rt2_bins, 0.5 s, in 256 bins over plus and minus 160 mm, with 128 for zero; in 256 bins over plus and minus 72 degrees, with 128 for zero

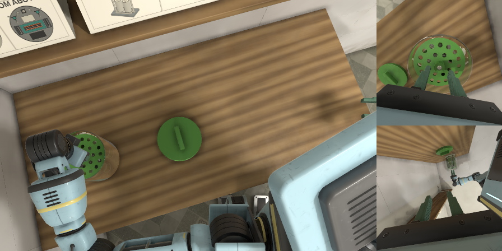R 400 -188 268, 7 99 -14, -100 7 0, 38. L 270 690 217, 0 0 -100, 44 90 0, 42. Base. Camera 184 353 1118, 19 0 -98, 0 -100 0

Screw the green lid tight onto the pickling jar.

0 128 128 128 128 128 128 168 150 45 156 128 128 153 157 128 128 128
